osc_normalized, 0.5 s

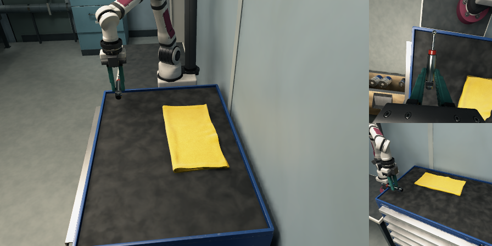R 306 -201 1047, 0 0 -100, -5 100 0, 21. Camera 1242 -64 1585, -79 8 -61, 11 99 0

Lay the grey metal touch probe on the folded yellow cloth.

[0.465, 0.543, -0.032, -0.008, -0.031, -0.002, 0.71]
